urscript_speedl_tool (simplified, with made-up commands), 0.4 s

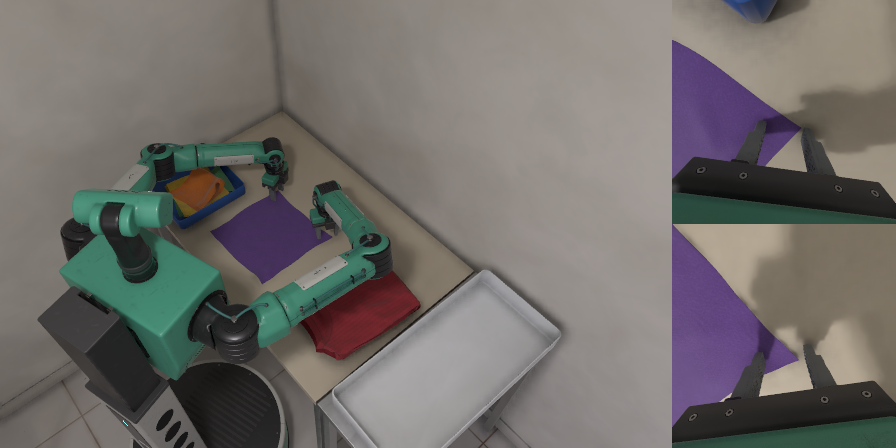R -33 1526 1147, -2 100 0, 97 2 26, 50. L -218 1530 1338, -1 100 -2, 43 2 90, 46. Base. Camera 1543, 0 79 61, 100 0 0

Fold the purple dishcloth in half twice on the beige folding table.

right: speedl(in_tool([0.000, 0.001, 0.020, 0.00, 0.00, 0.00]), a=5)
right: rq_move(140)
left: speedl(in_tool([0.000, 0.000, 0.000, 0.00, 0.00, 0.00]), a=5)
left: rq_move(148)
set_base([0.000, 0.000, 0.000])
